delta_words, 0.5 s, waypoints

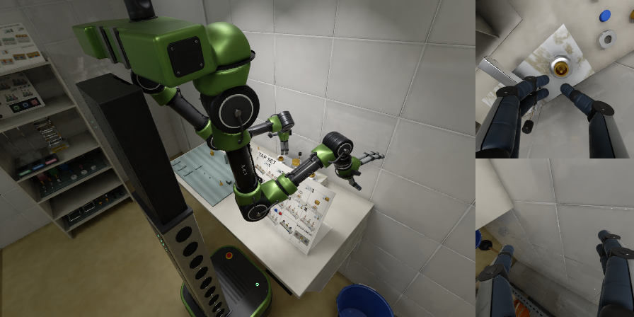R 431 645 663, 82 50 26, 44 -86 28, 126, tips 0 -75 146, 12 74 147, -12 74 147. L 167 790 1040, 0 100 -5, 4 5 100, 17, tips 0 17 145, 12 -17 147, -12 -16 146. Base. Camera 939, -7 61 79, 99 12 0

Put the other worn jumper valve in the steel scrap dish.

R right 0t500500500i500500500m500500500 L right 79 up 40 near 91 cw 26 open 1t500500500i500500500m500499500 B500500500
